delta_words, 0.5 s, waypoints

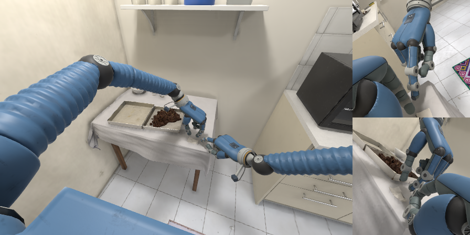R 230 722 526, -16 93 34, -39 -38 84, 0, tips 56 124 151, 50 176 193, 9 64 103, -19 60 95. L 112 663 642, 0 100 -1, -95 1 30, 12, tips 27 -48 198, 28 -102 200, 11 -70 119, -18 -65 106. Camera 1479, 0 64 77, 100 0 0

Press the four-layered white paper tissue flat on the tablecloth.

R left 78 down 8 away 10 tipaway 0 open 1t500500500i499500500m500500500r500500500 L down 40 away 1 tipaway 1 open 1t500500500i500500500m500500500r500500500
